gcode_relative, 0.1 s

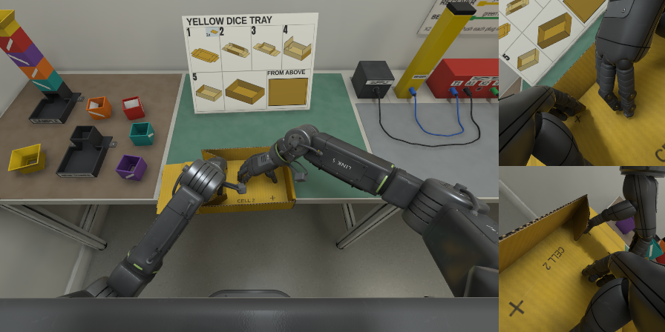R 457 -27 814, 0 2 -100, -6 100 2, 81, tips 13 -11 103, 18 89 104, 3 90 105, -11 90 102, -23 87 86. L 449 78 833, 0 0 -100, -100 3 0, 81, tips 13 5 104, 18 -88 104, 3 -90 106, -11 -90 102, -24 -88 86. Base. Head 0 57. Camera 122 0 1425, 54 0 -84, 0 -100 0

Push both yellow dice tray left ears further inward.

T2 G91 G1 X-0.3 Y-1.1 Z0.0 A0.0 B-0.6 C0.0 S80.6
T2 M100 (thumb) 1.1 0.5 0.1
T2 M100 (index) -1.0 -0.5 0.2
